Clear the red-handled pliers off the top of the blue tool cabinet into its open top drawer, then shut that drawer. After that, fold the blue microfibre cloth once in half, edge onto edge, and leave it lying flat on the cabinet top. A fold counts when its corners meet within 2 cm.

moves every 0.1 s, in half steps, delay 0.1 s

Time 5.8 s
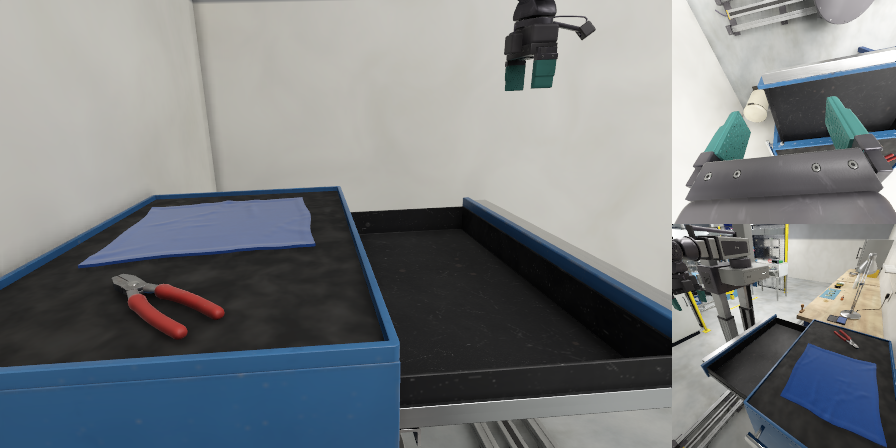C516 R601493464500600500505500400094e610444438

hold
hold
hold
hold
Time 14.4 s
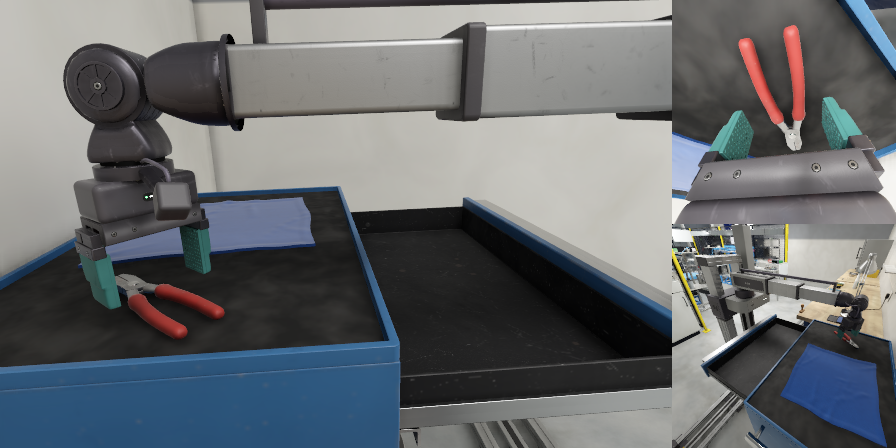C516 R452542344500600500436500423086e477493346

R500510500
R500510500
R500512500
R500512500
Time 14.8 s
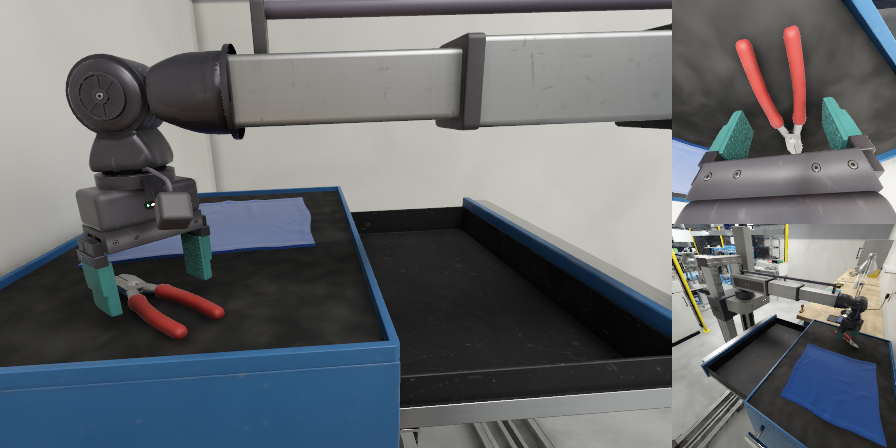C516 R452544344500600500436500423086e477495346

R500510500
R500510500
R500510500
R500510500
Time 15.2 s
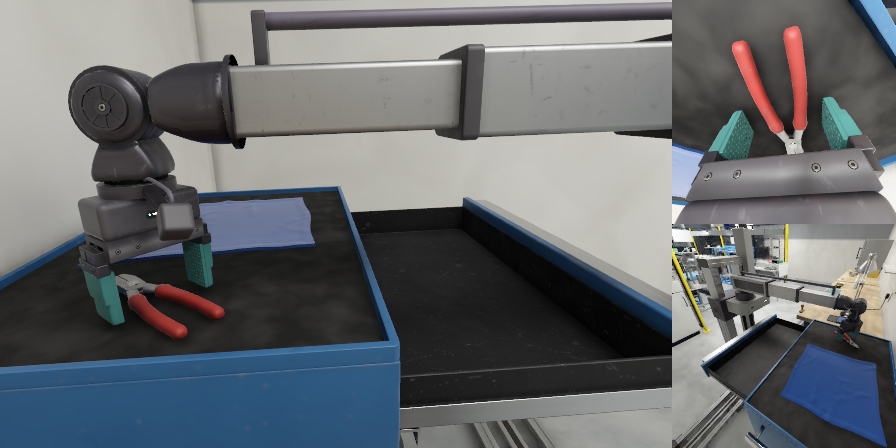C516 R452546344500600500436500423086e477498346

R500508500
R500508500
R500506500
R500506500
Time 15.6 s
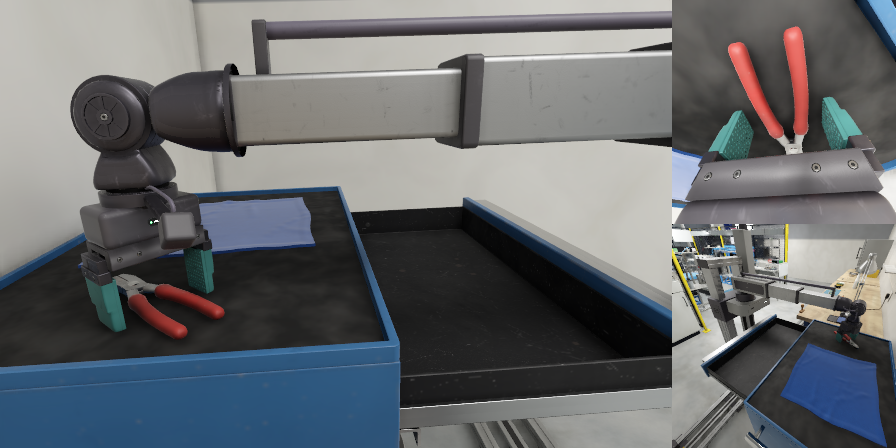C516 R452547344500600500436500423086e477499346

R500500500
hold
hold
hold
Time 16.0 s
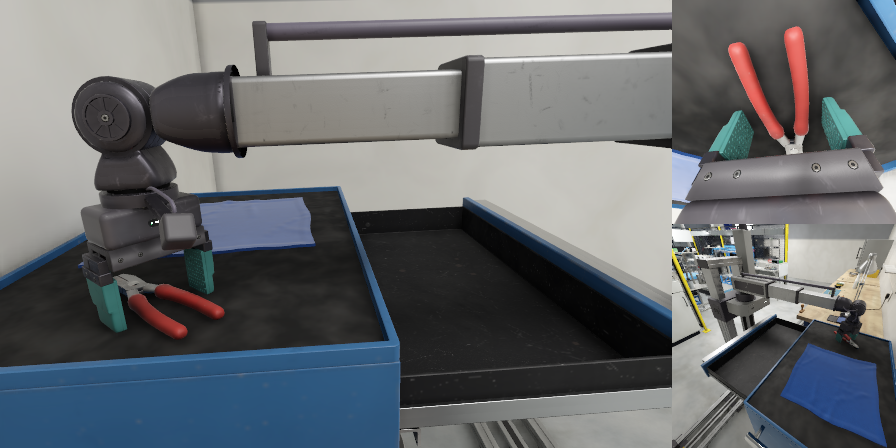C516 R452548344500600500436500423086e477499346

R498500499
R498500499500500500460
R498500499500500500460
R500500500500500500460
hold
R500500500500500500460
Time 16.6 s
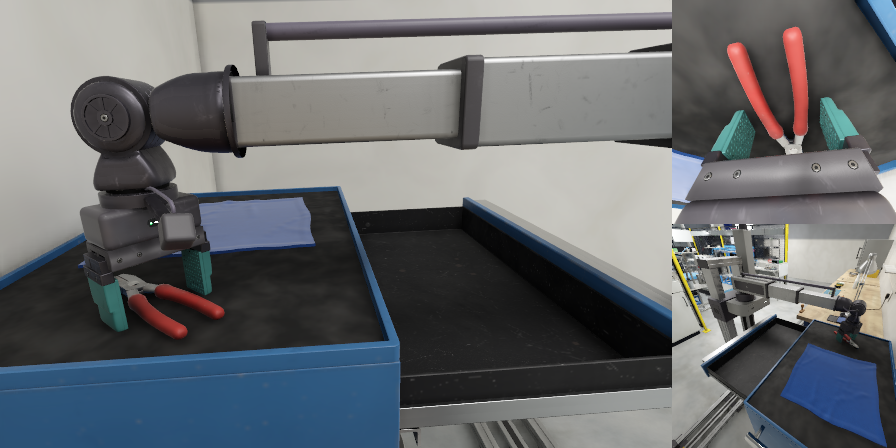C516 R452548344500600500436500423073e477499346

R500500500500500500460
R500500500500500500460
R500500500500500500460
R500500500500500500490
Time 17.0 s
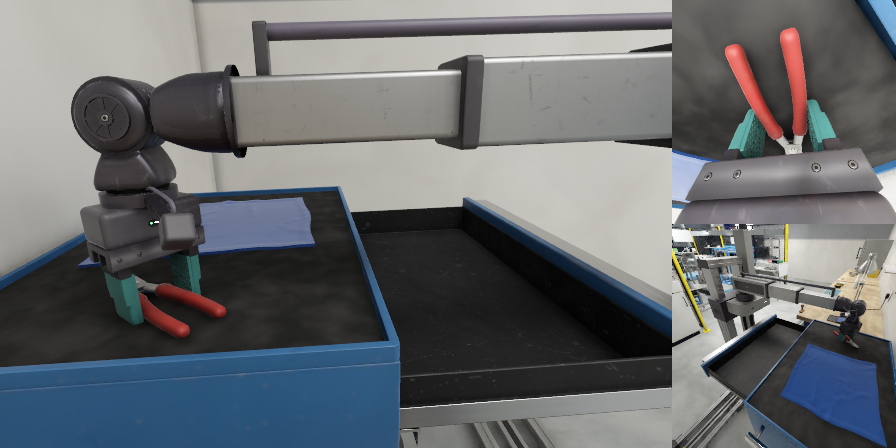C516 R452548344500600500436500423052e477499346

R500500500500500500490
R500500500500500500490
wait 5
R500496500
R500484500e500484500
R500466500e500468500
R500452500e500456500
R500446500e500452500
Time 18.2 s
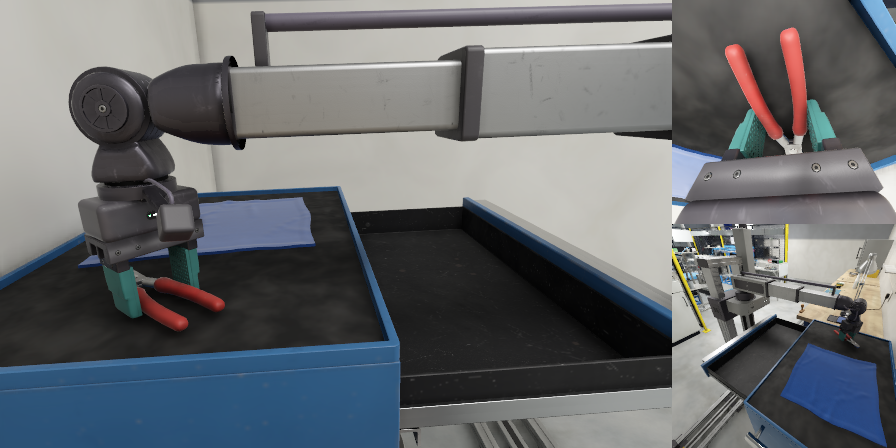C516 R452543344500600500436500423052e477493346

R500452500e500454500
R500464500e500466500
hold
hold
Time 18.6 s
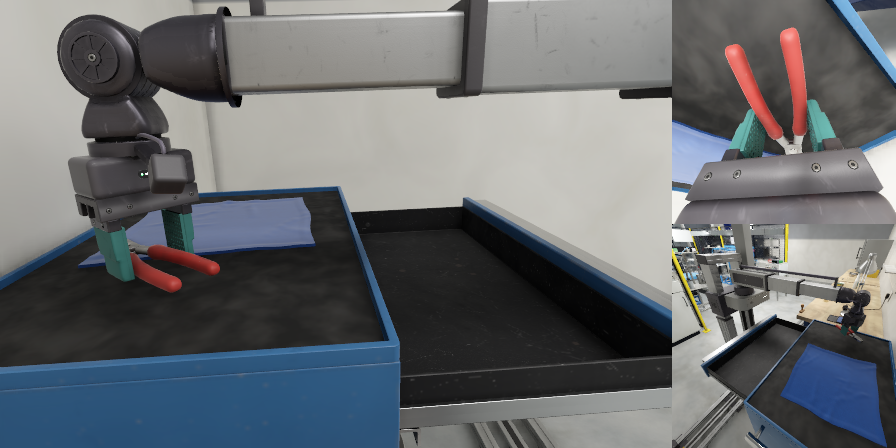C516 R452535344500600500436500423052e477486346

hold
hold
hold
R524500515
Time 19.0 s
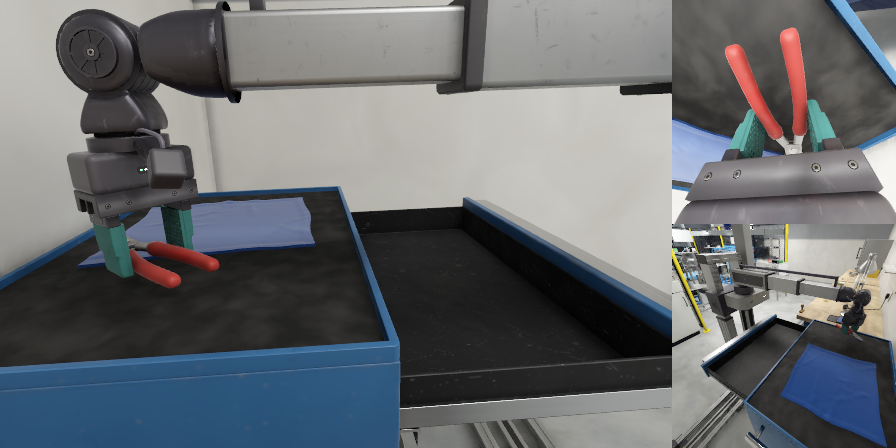C516 R452535344500600500436500423052e477486346

R550500533
R579498552
R594500561
R602500567
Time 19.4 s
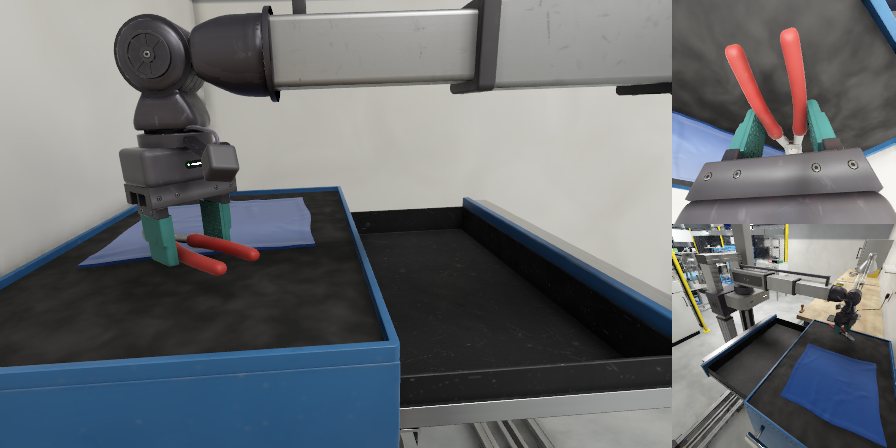C516 R463535352500600500436500423052e485486351

R602500567
R601500569
R601500569
R602500567
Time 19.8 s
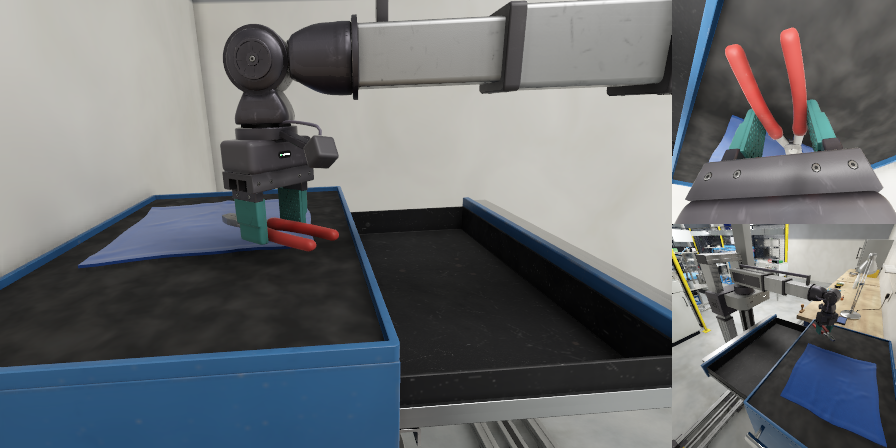C516 R483535365499600500436499423052e506486363

R602500567
R601500569
R601500569
R601500569
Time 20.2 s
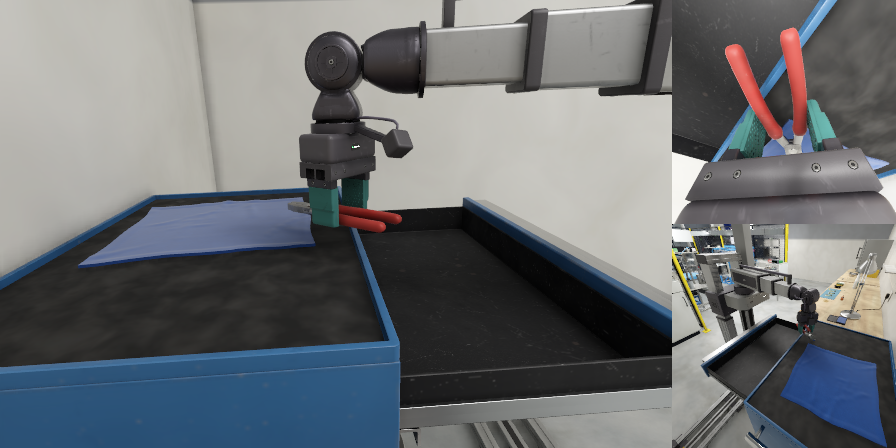C516 R506535381499600500436499423052e531486376

R602500567
R602500567
R601500569
R601500569
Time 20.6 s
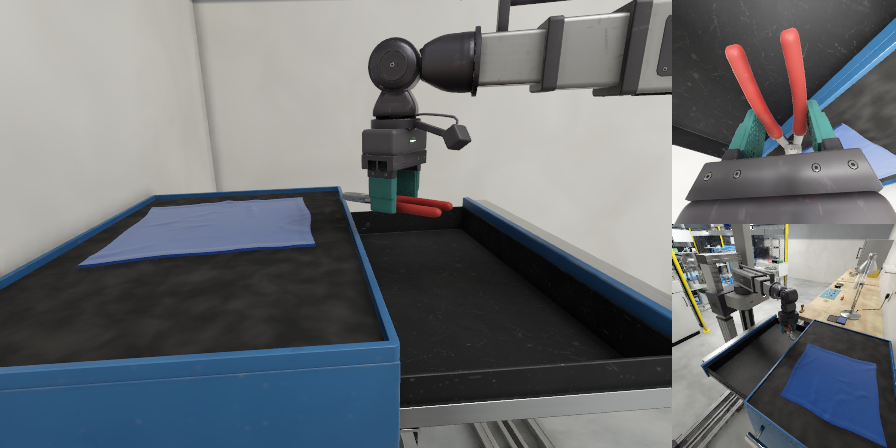C516 R524535393499600500436499423052e546486384

R598500567
R582500554
R560500540
R533500523
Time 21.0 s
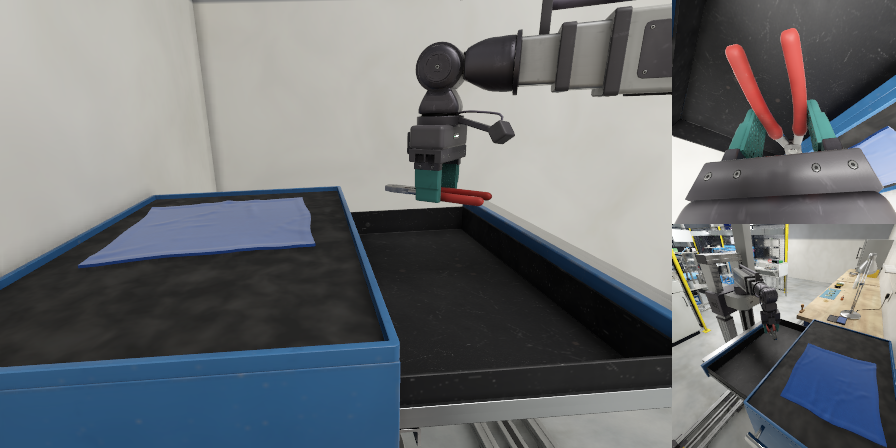C516 R542535405499600500436499423052e563486393

hold
hold
hold
hold
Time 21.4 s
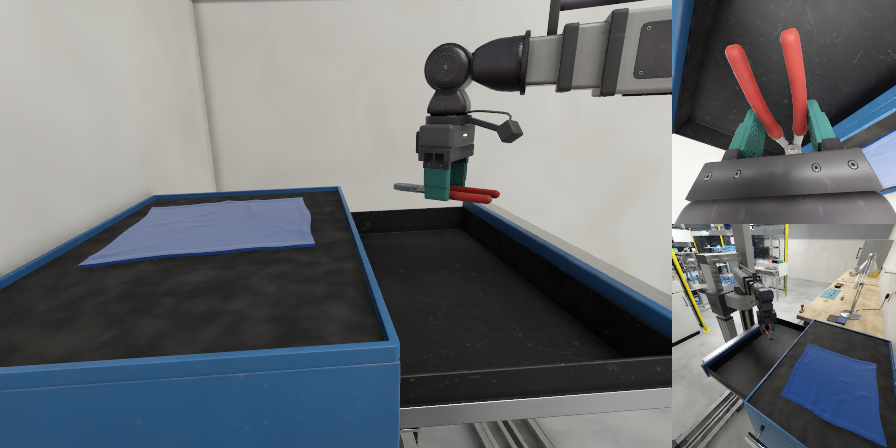C516 R545535407500600500436500423052e567486395

hold
R500506500e500508500
R500520500e500520500
R500534500e500536500
R500548500e500542500
R500558500e500548500
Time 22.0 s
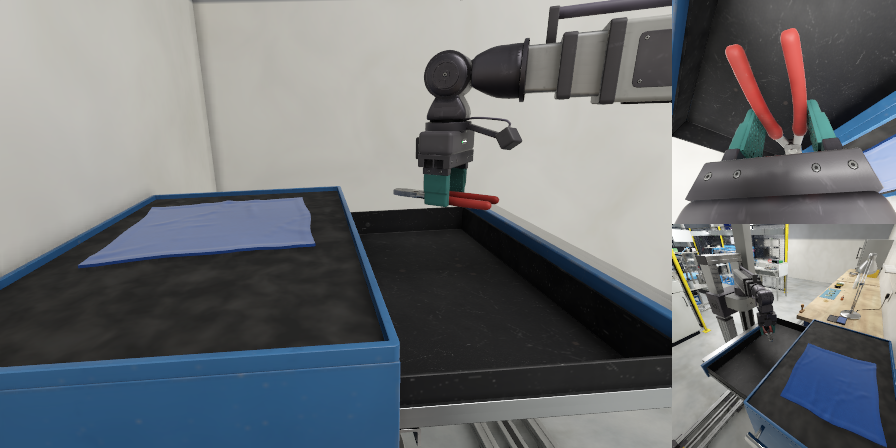C516 R545538407500600500436500423052e567490395

R500560500e500548500
R500560500e500548500
R500560500e500548500
R500558500e500546500
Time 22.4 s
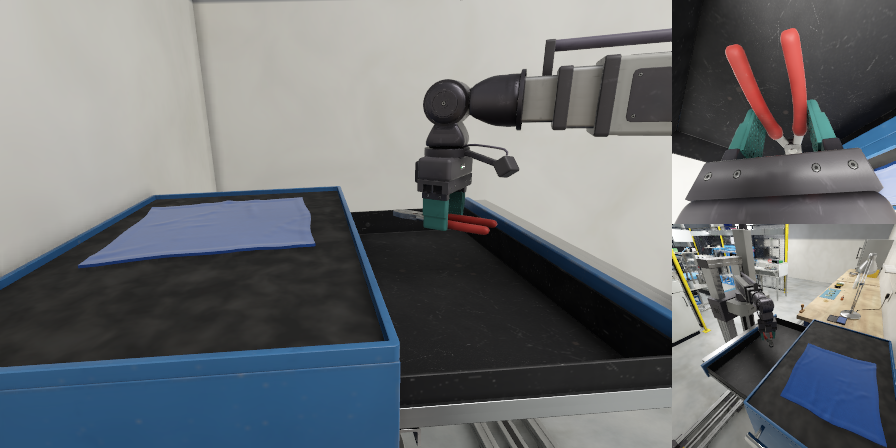C516 R545550407500600500436500423052e567502395

R500560500e500548500
R500558500e500548500
R500560500e500548500
R500560500e500548500
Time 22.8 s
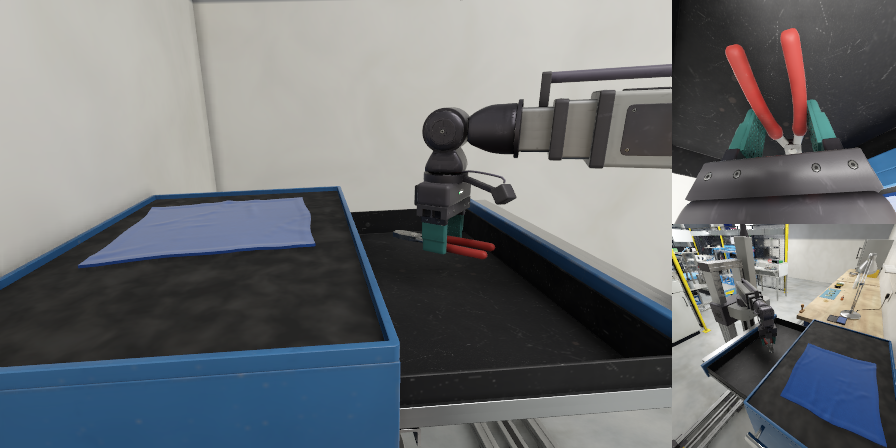C516 R545558407500600500436500423052e567510395

R500558500e500548500
R500552500e500548500
R500538500e500540500
R500520500e500522500
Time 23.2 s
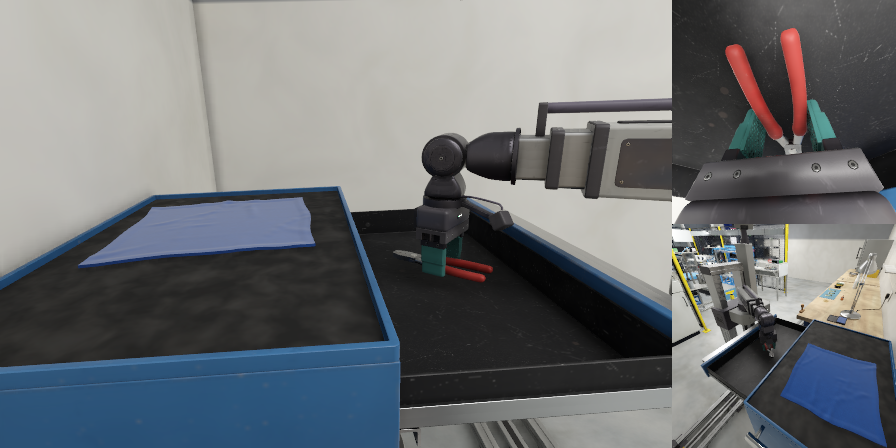C516 R545568407500600500436500423052e567519395

hold
hold
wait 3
R500502500
R500504500
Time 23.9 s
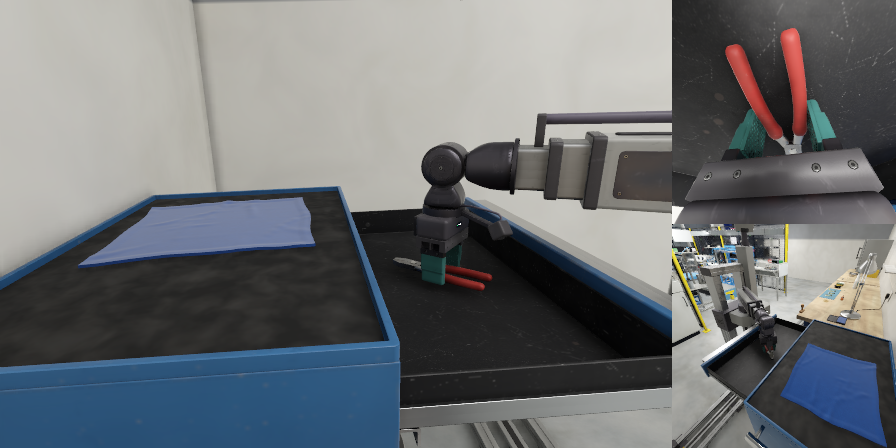C516 R545571407500600500436500423052e567522395

R500506500
R500506500
R500508500
R500510500
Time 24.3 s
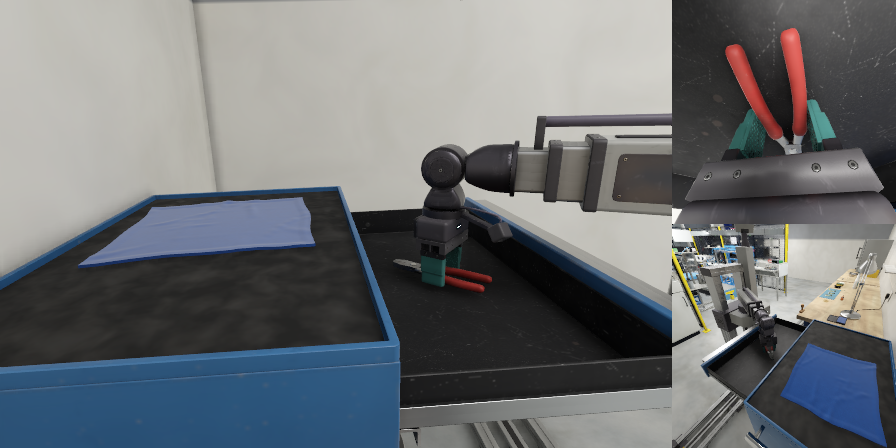C516 R545572407500600500436500423052e567523395

R500510500
R500508500
R500508500
R500508500
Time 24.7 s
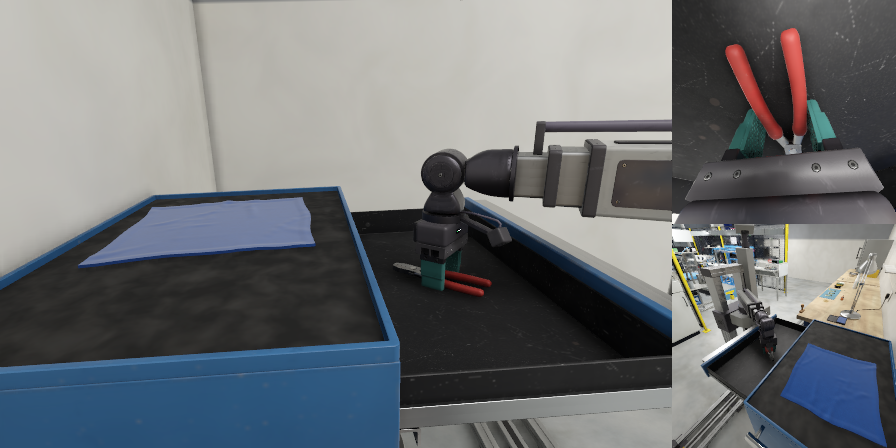C516 R544574407500600500436500423052e567525395

R500506500
hold
R500498500
hold
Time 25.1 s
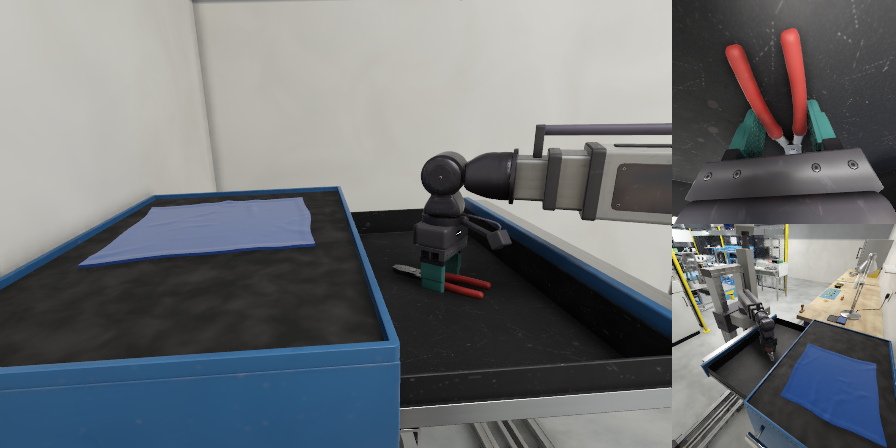C516 R544575407500600500436500423052e567526395

hold
hold
hold
R500502500500500500518
hold
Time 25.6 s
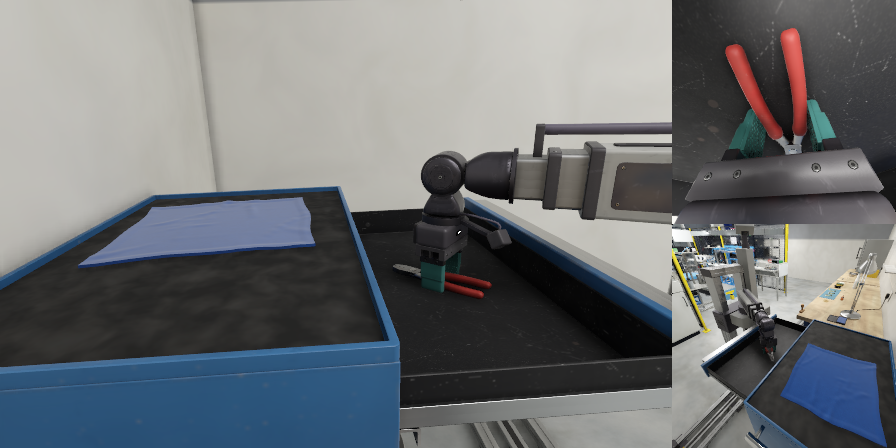C516 R544574407500600500436500423052e567526395

hold
hold
hold
hold
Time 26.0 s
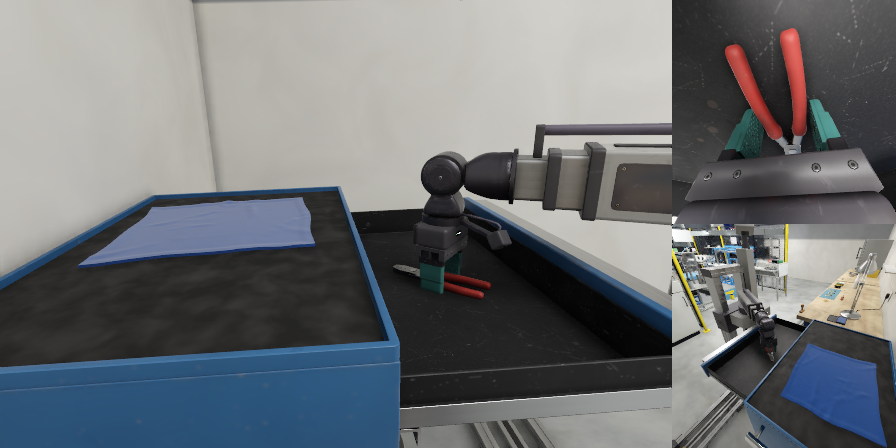C516 R544574407500600500436500423067e567526395

R500500500500500500497
hold
hold
hold
hold
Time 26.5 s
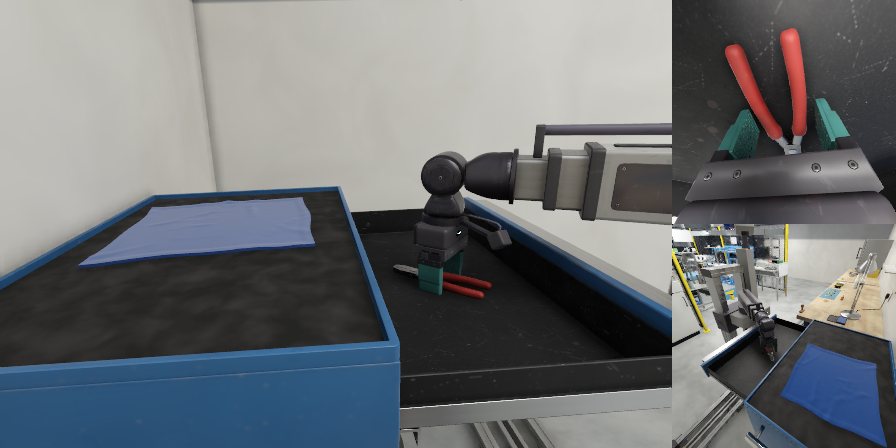C516 R545574407500600500436500423066e567526395

hold
R500492500e500490500
R500476500e500476500
R500458500e500460500
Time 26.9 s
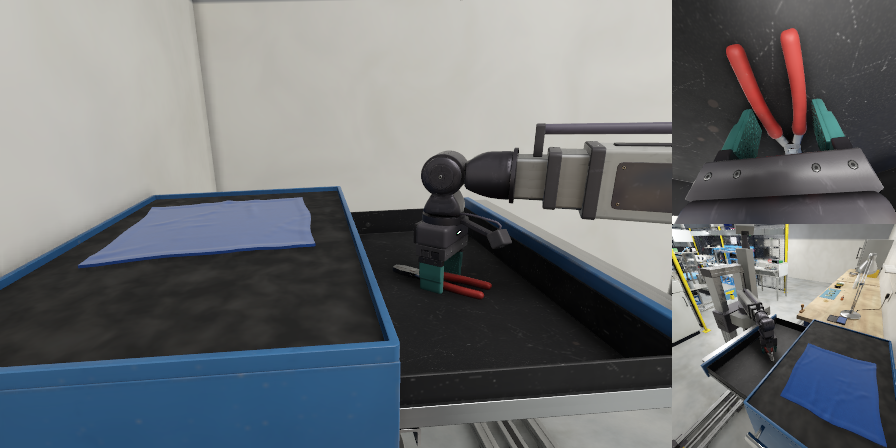C516 R545573407500600500436500423064e567524395

R500444500e500452500
R500436500e500452500
R500440500e500452500
R500440500e498452499
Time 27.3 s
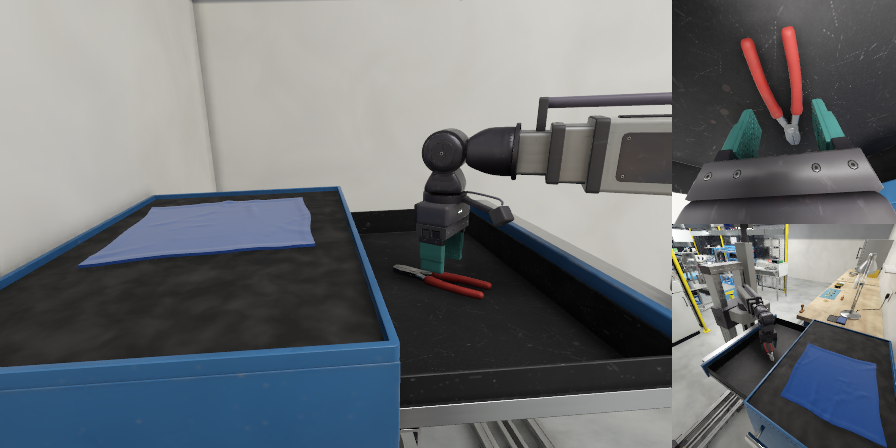C516 R545563407500600500436500423064e567514395

R500440500e498452499
R500444500e498452499
R500456500e500456500
R500474500e500474500
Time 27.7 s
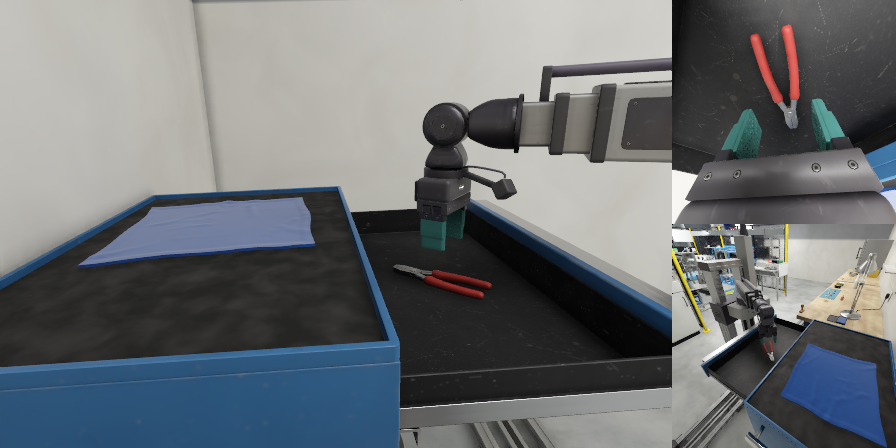C516 R545554407500600500436500423064e567507395

hold
hold
R521502519500492503460
R548500539500482507460
